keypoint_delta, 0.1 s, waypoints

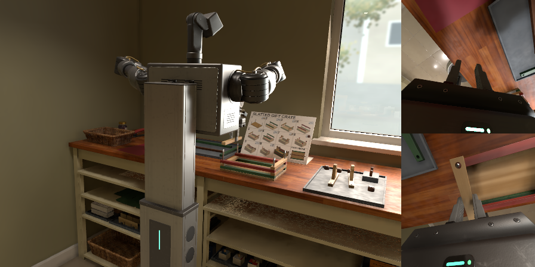R 194 358 1704, 0 100 -1, 84 -1 -54, 21. L -215 304 1882, 0 100 0, 97 0 23, 33. Base. Camera 515, 1 19 98, 100 -3 0

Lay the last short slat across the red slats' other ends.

R495517502517500491483500514 L501499499500500499500500500 B500500501
